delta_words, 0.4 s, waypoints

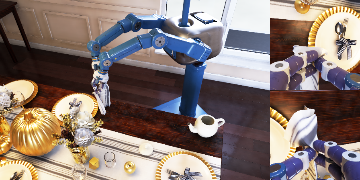R -236 977 1144, 14 95 -28, 93 -22 -28, 0, tips 0 -7 146, 12 5 148, -12 6 148. L -258 975 1052, -32 94 -7, -90 -29 32, 0, tips 0 7 146, 12 -3 148, -12 -4 147. Camera 1220, -1 68 73, 100 2 0

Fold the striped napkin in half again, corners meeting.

R right 0 tipaway 0t500516492i500488494m500488494 L down 1 near 1 tipaway 0t500485493i500514493m500510495
